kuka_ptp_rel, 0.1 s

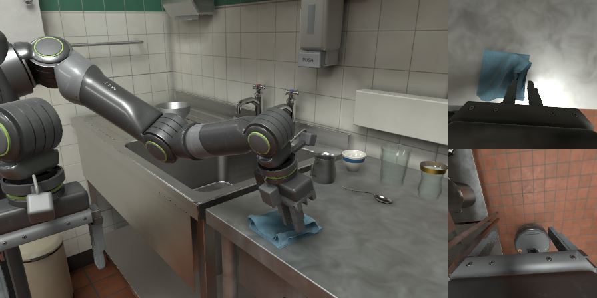R joints 65 -23 54 -3 -115 32, 593 94 992, 0 0 -100, 0 -100 0, 110. L joints 50 34 54 8 -103 74, 642 514 943, 0 32 -95, 100 -5 -1, 22. Torso joints 734. Camera 1058 48 1307, -77 55 -32, 59 80 -3

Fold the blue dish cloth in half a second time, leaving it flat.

R: PTP_REL {A1 -0.02, A2 0.03, A3 0.06, A4 0.02, A5 -0.04, A6 -0.02}
L: PTP_REL {A1 1.35, A2 2.33, A3 -3.44, A4 5.82, A5 0.44, A6 -0.68}
L: GRIP(31.1)
